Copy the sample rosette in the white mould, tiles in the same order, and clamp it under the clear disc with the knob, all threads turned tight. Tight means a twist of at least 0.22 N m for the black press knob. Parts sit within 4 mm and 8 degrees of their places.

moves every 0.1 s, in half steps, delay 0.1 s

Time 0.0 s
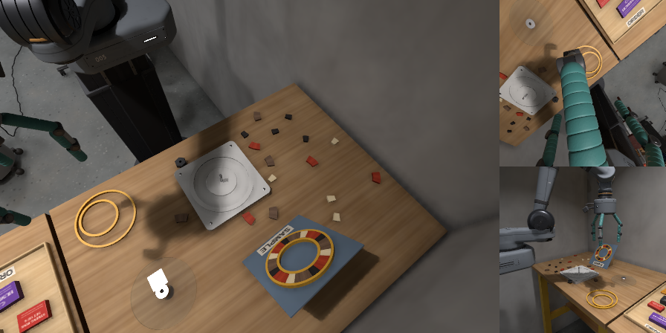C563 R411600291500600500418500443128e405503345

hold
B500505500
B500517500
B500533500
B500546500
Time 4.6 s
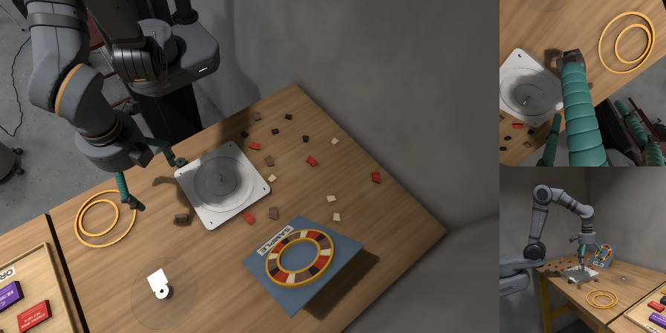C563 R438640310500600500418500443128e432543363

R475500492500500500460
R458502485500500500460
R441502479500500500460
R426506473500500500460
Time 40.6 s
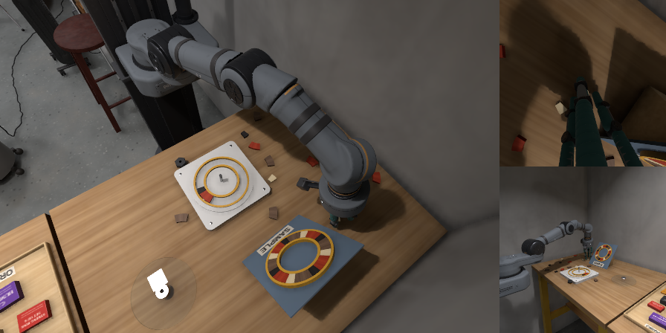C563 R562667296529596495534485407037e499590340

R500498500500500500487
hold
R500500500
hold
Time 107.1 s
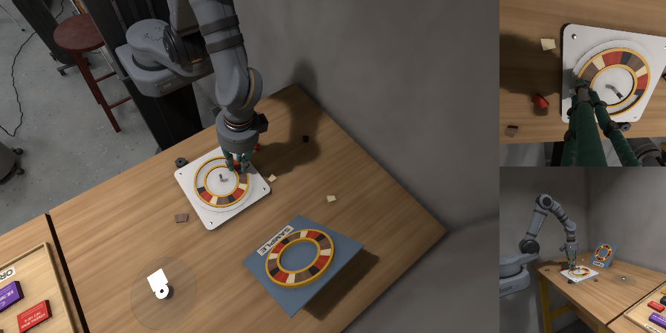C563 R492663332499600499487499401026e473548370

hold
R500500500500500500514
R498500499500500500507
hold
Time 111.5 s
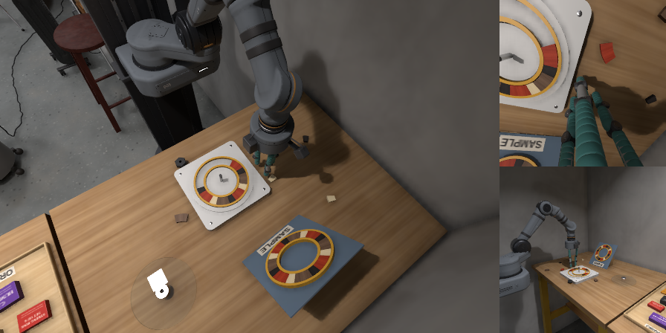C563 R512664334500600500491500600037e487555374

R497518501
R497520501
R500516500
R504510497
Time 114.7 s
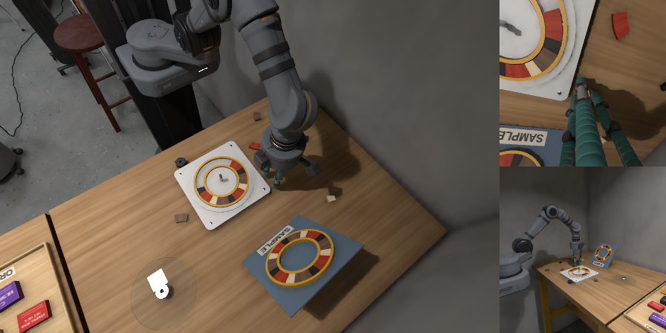C563 R518667325500600500492500600034e492562366

hold
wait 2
R500500500500500500490
hold
hold
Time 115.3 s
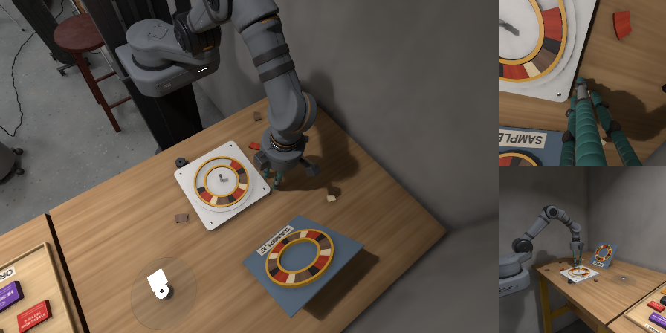C563 R519668325500600500492500600031e492562366

hold
hold
hold
R500500500500500500495
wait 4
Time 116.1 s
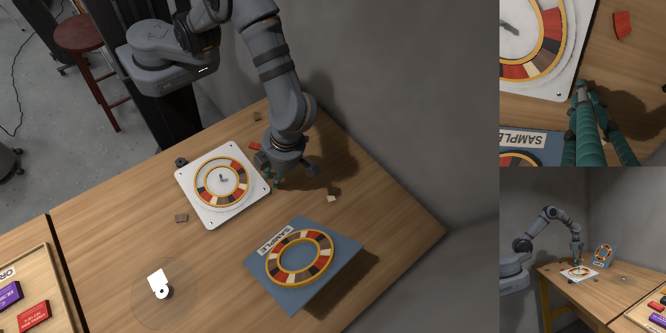C563 R519668325500600500492500600027e492562366

hold
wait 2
R500488500
R496474500
R481462506498496499500
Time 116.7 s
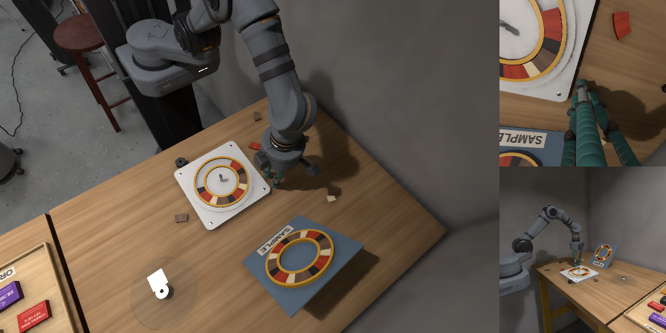C563 R518666325500600500492500600026e491561367

R461458514496494500500
R436468523495492502500
R418484532495488504500
R411496533495488504500
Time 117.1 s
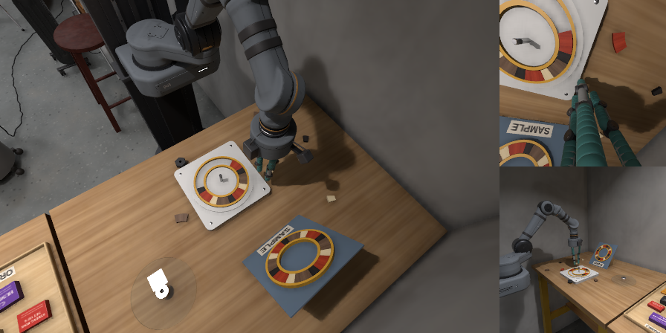C563 R508659328500600496487504599026e482552376

R412500531495488504500
R420500528495490504500
R433502526495492504500e475486534
R447502520497494505500e484492530
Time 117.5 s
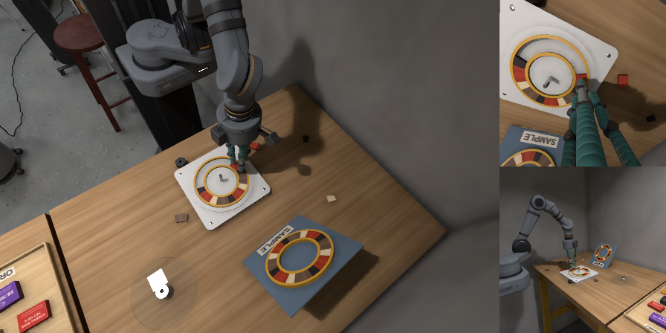C563 R490659335499600491479508597026e474547384

R458502516497494505500
R475506509
R490510502
R498508499
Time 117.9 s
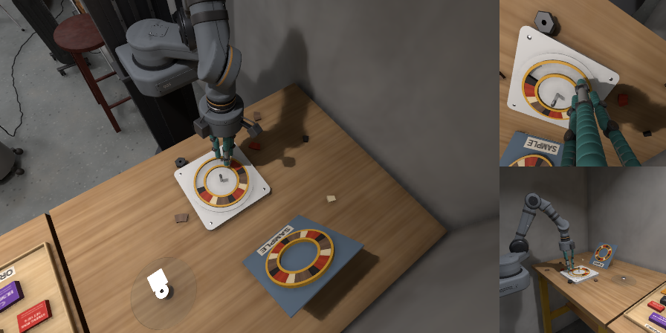C563 R482659338497599490475509596026e472546387

hold
R500500500
hold
hold
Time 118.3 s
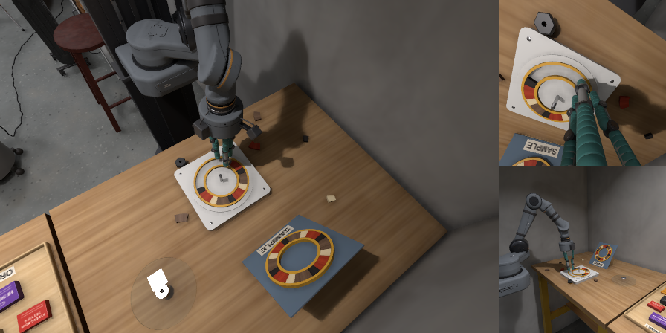C563 R482660337497599490475509596026e472546386

R503504499
R503508499
R503508499
R500506500
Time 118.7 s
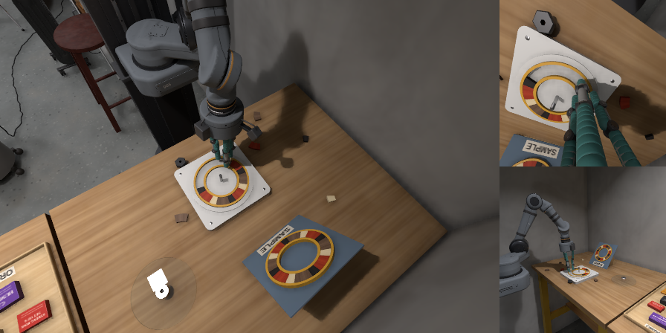C563 R482661337497599490475509596026e473547385

R501504503
R502502505500502500500
R501504503505504498500
R502506496511504497500
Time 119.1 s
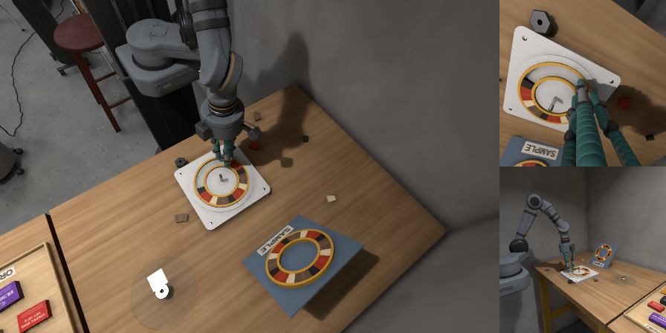C563 R483662338497600491476508597026e473547385

R503506495511506497500
R505502496508506497500
R504500500505504498500
hold
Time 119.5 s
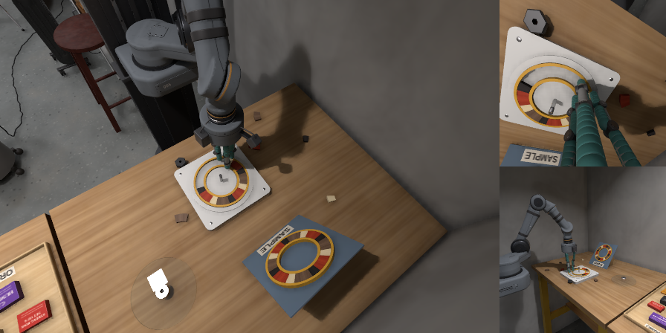C563 R483663337499600498480502598026e473548380

hold
hold
R500500500500500500514
R500500500500500500507
hold
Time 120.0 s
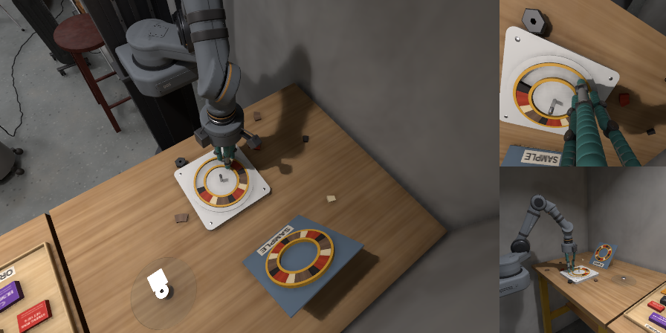C563 R483663337499600498480501598028e473548380

hold
R500498500
R501488503500504500500
R504480509500508500503
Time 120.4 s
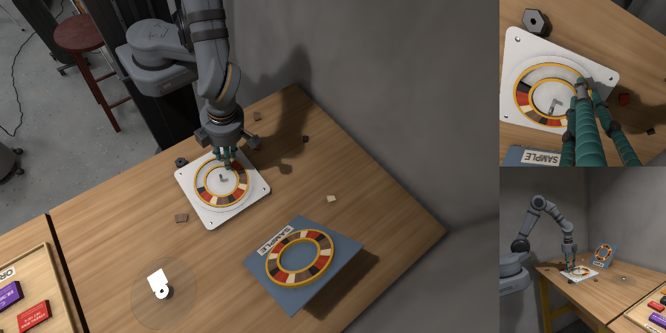C563 R483663337499600498481501598034e473548380

R516484533500520500500
R529494558500534500500
R536500578500546500500
R540500588501552498500
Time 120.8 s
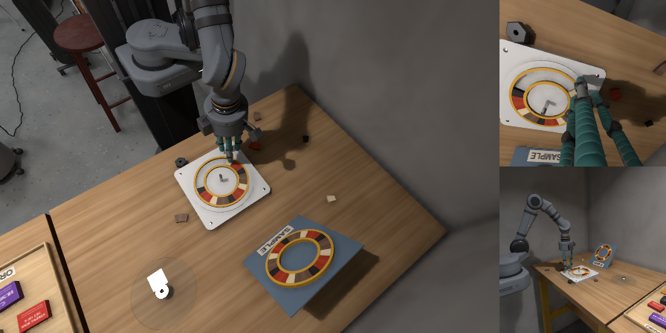C563 R488660346499600498500502600037e475546390

R544500593501556498500
R546502589501556498500
R544502588503556499500
R541500587503554499500
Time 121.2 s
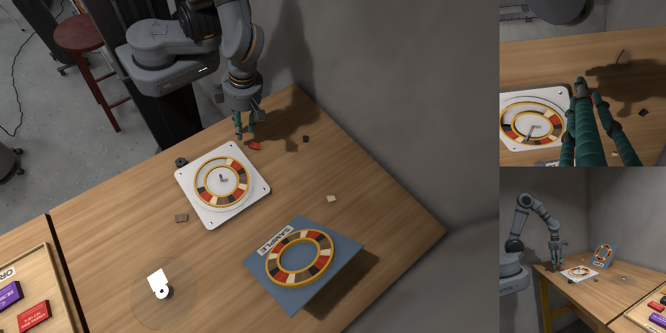C563 R497660366500600499541501591037e477545405

R537500580503548499500
R534502569501542498500
R525508551500534500500
R517516536502528501500
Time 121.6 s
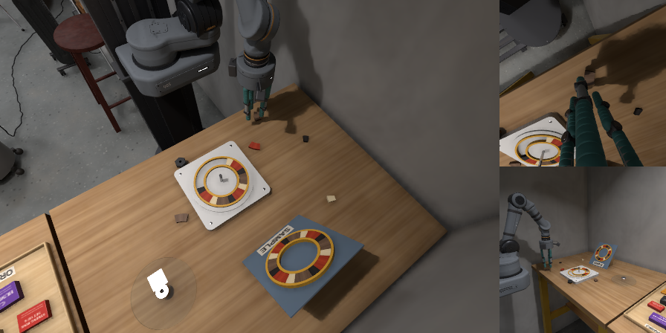C563 R505660383500600499570501572037e478544415

R510518519503518499500e511516510
R504516505501508498500e506522510
R499510502
hold
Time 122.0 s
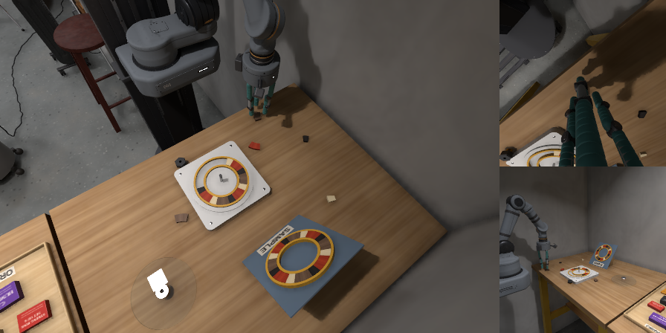C563 R507664386500600500578500563037e480547416

R499500497500500500500
hold
R500500500
R502508501500502500500e501510503
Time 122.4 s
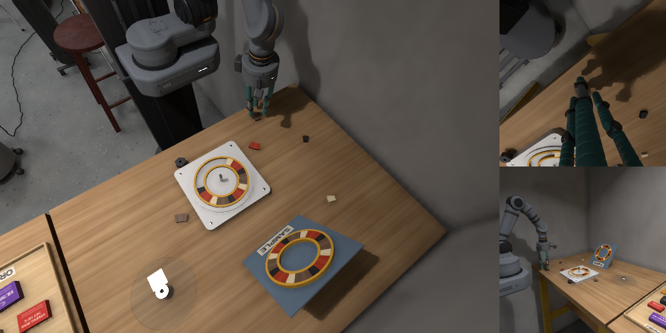C563 R507664386500600500578500563037e480547416

R500516500e501518503
R497518501e502518501
R497514501e502514501
R500508500
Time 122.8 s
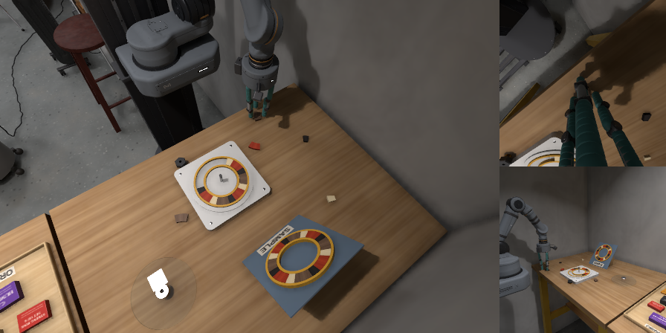C563 R507667386500600500578500562037e480551416

hold
hold
hold
R499500502500500500487
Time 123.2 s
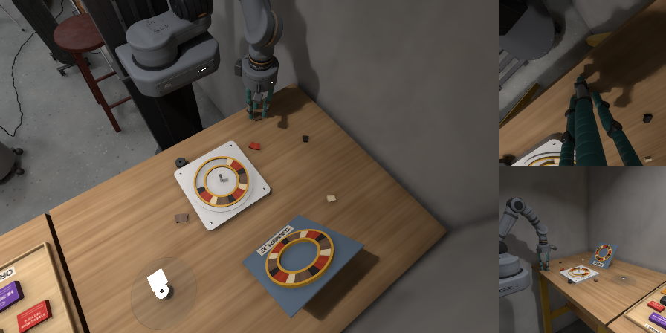C563 R507668386500600500578500562037e480551417

R500500500
hold
hold
hold
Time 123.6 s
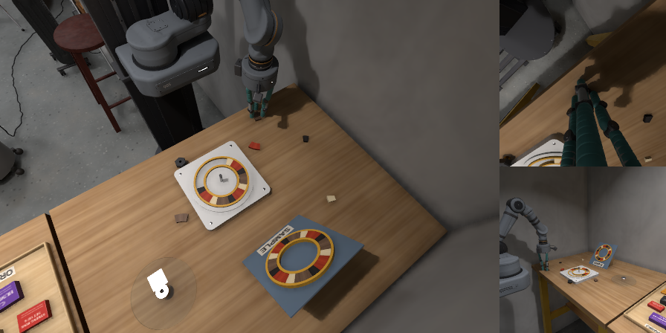C563 R507668386500600500578500562027e480551417

hold
R500500500500500500495
hold
hold
hold
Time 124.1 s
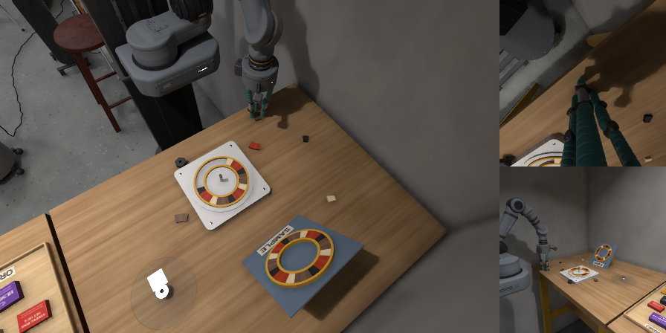C563 R507668386500600500578500562026e480551417

hold
R500486500
R498474499500496500500
R497472496500474500500
R495476493500450500500
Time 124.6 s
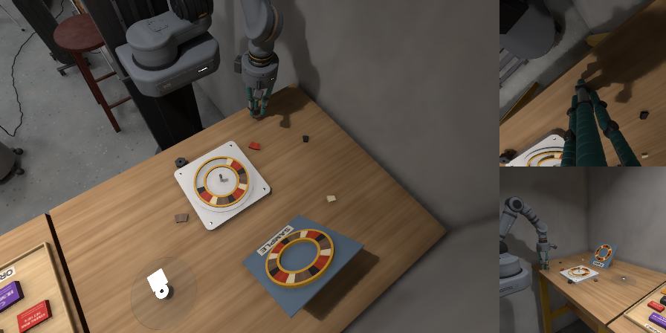C563 R506664386500600500573500569026e478549418

R491480486499440502500
R489484483499438502500
R489488478498436499500
R489492478498436499500
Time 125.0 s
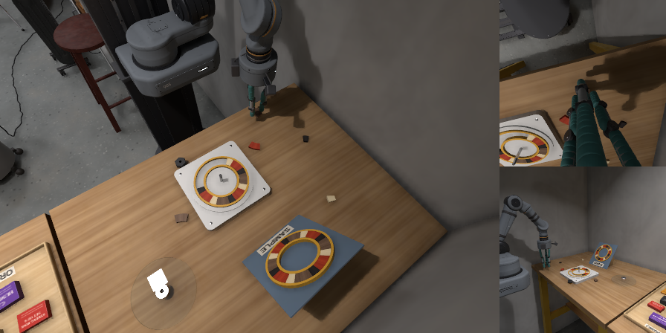C563 R504660382500600499533501594026e476547418

R488494476499438502500
R488496476498438504500
R488498476497436501500
R487498477497436501500
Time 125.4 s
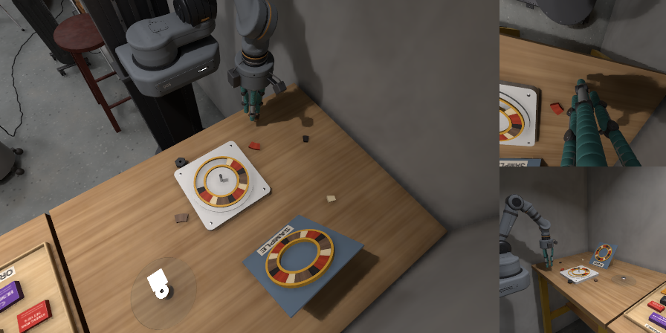C563 R502659377500600497486503599026e476547416

R485498477499438502500e497502489
R488500476499436502500e498504487
R487502477499436502500e498504490
R485500477496436503500
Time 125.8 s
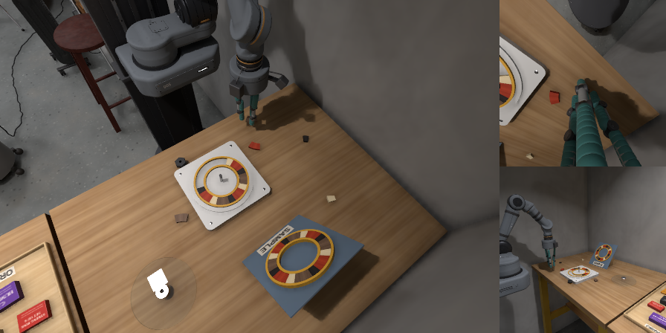C563 R499659372501600497441503581026e475547413

R485500477496436503500
R488500476499436502500
R488500476499436502500
R486500475498436504500
